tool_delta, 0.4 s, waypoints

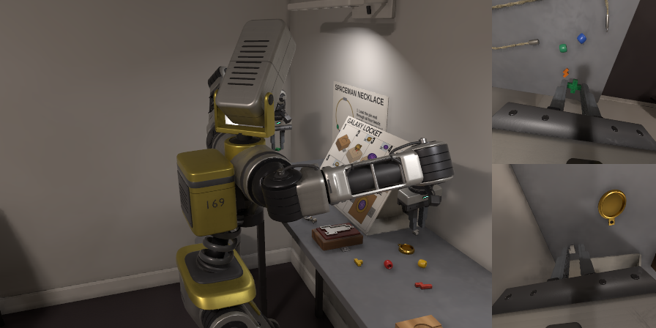R 474 593 1103, 7 99 13, -96 10 -27, 18. L 108 514 1672, 0 100 1, -98 0 -21, 26. Base. Camera 636, -1 33 94, 100 4 0

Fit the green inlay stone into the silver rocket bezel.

R500500500 L540558496500501459491 B500500500
